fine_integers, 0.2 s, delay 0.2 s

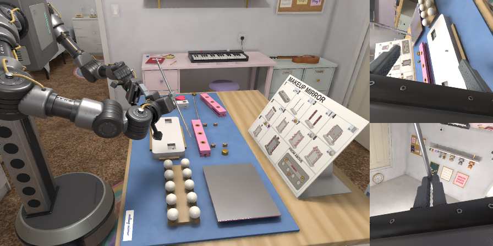R 585 -461 1054, 60 80 0, -73 54 -42, 7. L 502 -271 940, 34 -85 -40, -26 33 -91, 110. Base. Camera 447 -1246 1386, 20 85 -48, 97 -23 0
58464,-46111,105413,-9989,12279,3857,664,50173,-27063,94016,-6283,24399,-16278,11000,0,0,0

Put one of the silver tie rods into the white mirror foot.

58471,-46116,104527,-7341,14321,7120,35,50173,-27066,94020,-6283,24399,-16278,11000,0,0,0
